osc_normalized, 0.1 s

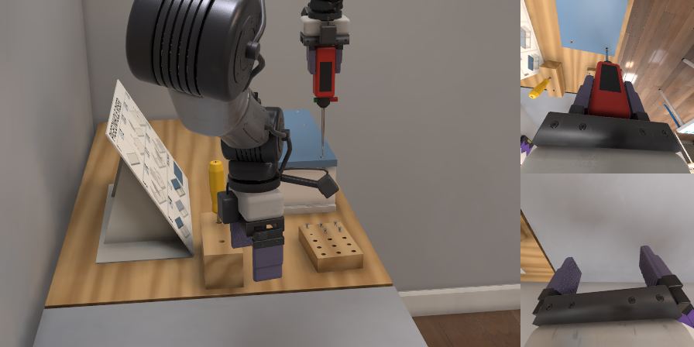R -20 -290 997, 0 0 -100, 72 -69 0, 94. L -202 349 1108, -1 1 -100, 83 56 0, 42. Base. Camera 439 -1121 1477, -45 82 -36, 88 47 -1

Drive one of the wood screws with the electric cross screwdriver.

[0.000, 0.000, 0.000, 0.000, 0.000, 0.000, -1.00, 0.000, 0.000, 0.000, 0.000, 0.000, 0.000, 0.32, 0.000, 0.000, 0.000]
